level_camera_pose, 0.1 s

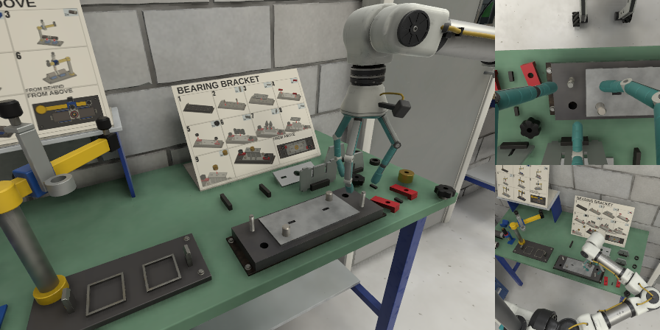R 219 313 516, 2 100 -3, -99 2 10, 65, tips 0 -37 200, 35 20 200, -34 20 200. Base. Camera 1225, -3 46 89, 100 6 0
R555578379502600497401502510065t500500500i500500500m500500500 B500500500

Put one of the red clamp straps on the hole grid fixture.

R568581381503600496405502469047t500506500i490494500m509495500
